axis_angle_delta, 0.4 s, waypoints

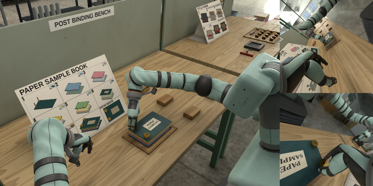R 594 17 64, 0 0 -100, -47 88 0, 13, tips 13 21 105, 13 57 105, 5 36 62. L 564 286 129, 0 0 -100, -26 97 0, 29, tips 12 -11 105, 13 -67 105, 5 -37 62. Base. Camera 98 558 711, 54 -63 -55, -75 -66 1

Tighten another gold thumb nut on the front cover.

right position: 0.0 0.0 0.0; rotation: -0.01 0.01 -1.00 21.9; gripper: 0.8; thumb: 0.0 0.4 -0.1; index: 0.0 -0.4 -0.1; middle: 0.0 0.0 0.0
left position: 0.0 0.0 0.0; gripper: 2.9; thumb: 0.0 0.0 0.0; index: 0.0 0.0 0.0; middle: 0.0 0.0 -0.1
base: 0.0 0.0 0.0
